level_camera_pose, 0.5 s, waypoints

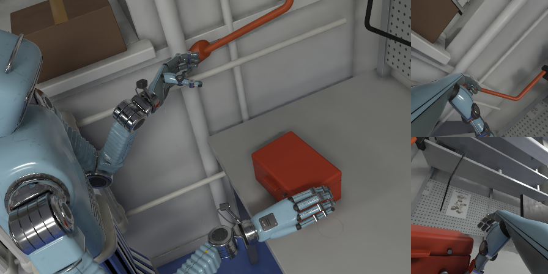R 80 959 710, 56 64 52, 78 -62 -6, 108, tips 16 23 126, 25 155 127, 7 155 127, -11 156 122, -28 156 103. L -171 716 1041, 99 15 7, 7 0 -100, 108, tips 16 -23 126, 25 -155 127, 7 -155 127, -11 -156 122, -28 -156 103. Camera 1072, -13 68 72, 98 19 0
R520740427556564552578438494108t500500500i500500500m500500500r500500500l500500500 L457679510599515507507500400108t500500500i500500500m500500500r500500500l500500500

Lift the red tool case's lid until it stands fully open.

R511740443556564552578438494108
